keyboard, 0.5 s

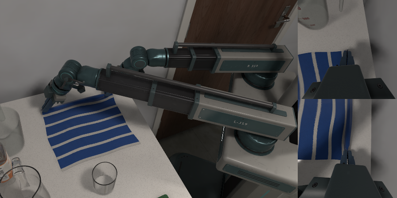R -47 891 803, -46 89 0, -41 -21 89, 2. L -275 891 690, -46 89 1, -40 -21 89, 2. Camera 1836, 11 74 66, 99 -15 0

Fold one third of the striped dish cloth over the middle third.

R> d26 r23 s53 i10 e2 j8 L> d27 r22 s52 i10 e2 j8
